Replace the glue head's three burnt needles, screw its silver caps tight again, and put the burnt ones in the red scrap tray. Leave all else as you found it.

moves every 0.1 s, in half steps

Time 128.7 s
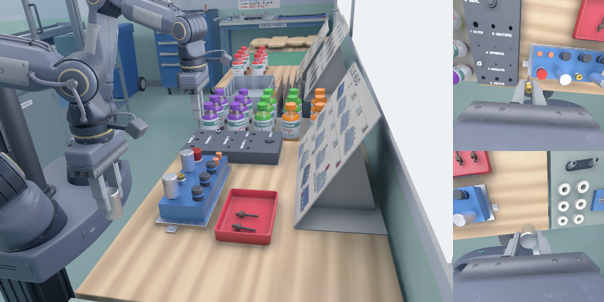C526 R443591391500600500475500403033e368511384 L476589484500600500478500403015e417511532

L467498390
L469498388
L469498388
L471504398
L474514410
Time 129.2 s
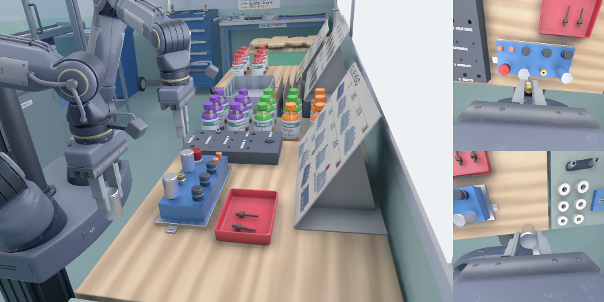C526 R443591391500600500475500403033e368511384 L468589456500600500478500403015e425511518

L480534438
L487548464
L494544488
L498530499
L499514502
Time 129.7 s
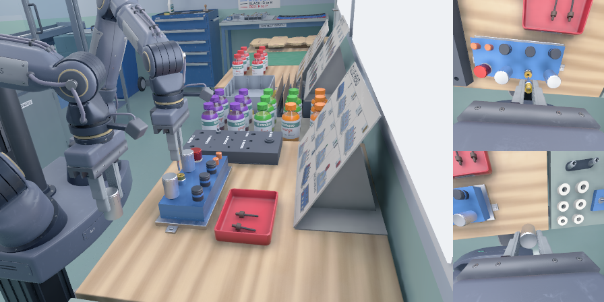C526 R443591391500600500475500403033e368511384 L466599446500600500478500403015e429513510

hold
hold
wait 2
L499500504
hold
hold
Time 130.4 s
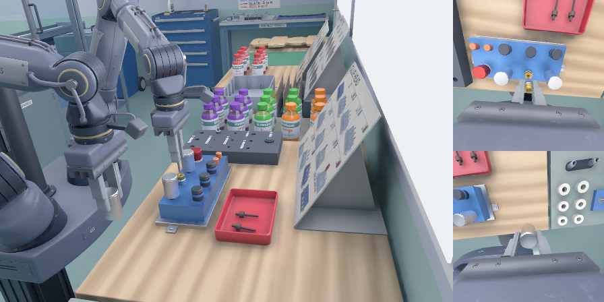C526 R443591391500600500475500403033e368511384 L466599447500600500478500403015e429513511

L499498502
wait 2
L499500502
L497506500
L497510500
L499510502
L498508503
